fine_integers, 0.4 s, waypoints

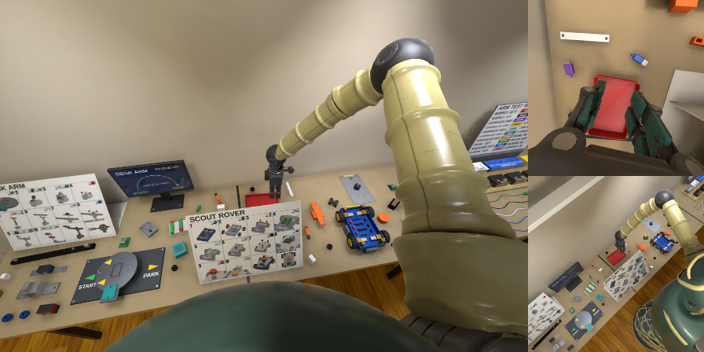R 738 -178 878, 0 -1 -100, -98 19 0, 44. Base. Camera 129 -15 1673, 66 -12 -74, -18 -98 0
73842,-17786,87779,19983,-24156,33,4379,0,0,0

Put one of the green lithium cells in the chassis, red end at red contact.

74688,-5441,86939,26247,-17375,-2,4379,-1,1,2
